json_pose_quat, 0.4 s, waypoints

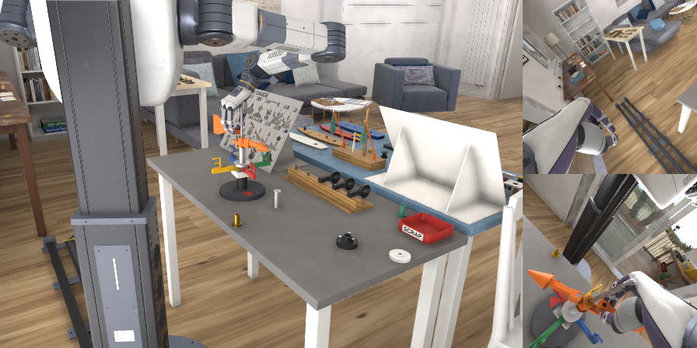R 397 -260 221, 5 5 -100, -64 77 0, 10, tips 14 33 124, 23 59 126, 6 57 125, -10 43 56, -22 42 51. L 419 402 513, 5 -13 -99, -94 -35 0, 0, tips 15 -38 125, 16 -56 126, 6 -44 74, -10 -40 66, -22 -39 59. Base. Camera -1010 -289 598, 93 -4 -36, -4 -100 0
{"right": {"position": [0.397, -0.260, 0.221], "rotation": [0.031, -0.339, 0.940, 0.014], "gripper": 0.010, "thumb": [0.014, 0.033, 0.124], "index": [0.023, 0.059, 0.126], "middle": [0.006, 0.057, 0.125], "ring": [-0.010, 0.043, 0.056], "little": [-0.022, 0.042, 0.051]}, "left": {"position": [0.419, 0.402, 0.513], "rotation": [0.040, 0.819, -0.570, 0.059], "gripper": 0.000, "thumb": [0.015, -0.038, 0.125], "index": [0.016, -0.056, 0.126], "middle": [0.006, -0.044, 0.074], "ring": [-0.010, -0.040, 0.066], "little": [-0.022, -0.039, 0.059]}, "base": [0.000, 0.000, 0.000]}

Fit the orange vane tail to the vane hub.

{"right": {"position": [0.398, -0.258, 0.215], "rotation": [0.021, -0.347, 0.937, 0.023], "gripper": 0.000, "thumb": [0.016, 0.049, 0.119], "index": [0.022, 0.050, 0.123], "middle": [0.005, 0.050, 0.121], "ring": [-0.010, 0.044, 0.056]}, "left": {"thumb": [0.014, -0.039, 0.124], "middle": [0.006, -0.044, 0.075], "ring": [-0.010, -0.041, 0.066], "little": [-0.021, -0.039, 0.059]}}
